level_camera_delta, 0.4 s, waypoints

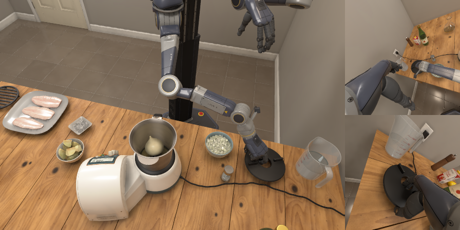R 359 904 518, 0 100 0, 72 0 -69, 51, tips 15 13 124, 23 80 125, 7 78 125, -10 42 56, -22 42 51. L 277 466 730, 0 100 0, -49 0 87, 96, tips 15 12 123, 21 -106 124, 4 -106 125, -13 -107 122, -28 -104 102. Camera 926, 0 77 64, 100 0 0

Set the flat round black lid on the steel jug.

R499471499500500500485t502522497i499488499m499489498r499501500l501499501 L500500500500500500500
